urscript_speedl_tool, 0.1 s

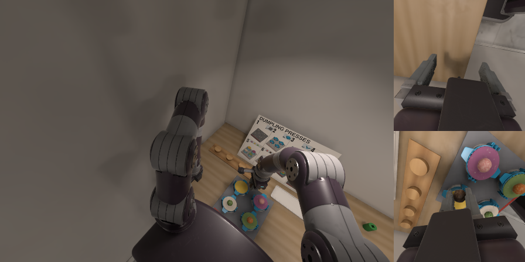R 289 780 303, 1 100 0, -4 0 -100, 27. L -20 782 330, 0 100 0, -67 0 -74, 94. Base. Camera 885, 0 76 65, 100 0 0

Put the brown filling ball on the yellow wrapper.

speedl(in_tool([-0.092, -0.012, -0.001, 0.06, 0.04, 0.39]), a=5) # right
rq_move(187) # right
speedl(in_tool([0.000, 0.000, 0.000, 0.00, 0.00, 0.00]), a=5) # left
rq_move(0) # left
set_base([0.000, 0.000, 0.00])
